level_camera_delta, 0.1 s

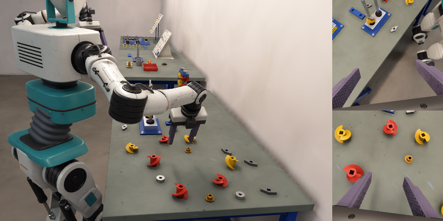R 83 513 987, -10 90 42, 97 0 25, 72. L -366 280 1526, 33 91 -27, -62 0 -78, 128. Base. Camera 629, 2 37 93, 100 -5 0

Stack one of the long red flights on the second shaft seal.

R500503454499482501500 L500500500500500500500 B500500500
